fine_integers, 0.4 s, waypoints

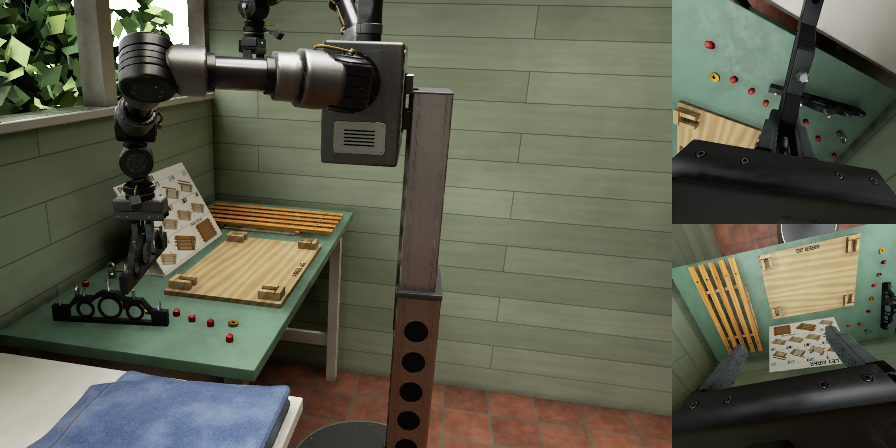R 431 -317 562, 0 0 -100, 0 100 0, 110. L 531 264 195, 0 -2 -100, 99 14 -1, 16. Base. Camera -71 1398 642, 13 -95 -30, -99 -14 3
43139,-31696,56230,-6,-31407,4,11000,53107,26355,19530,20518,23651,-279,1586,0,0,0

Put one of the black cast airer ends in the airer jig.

42979,-31804,56262,-2,-31425,-14,11000,47353,16198,17504,25355,18227,-312,149,0,0,-1
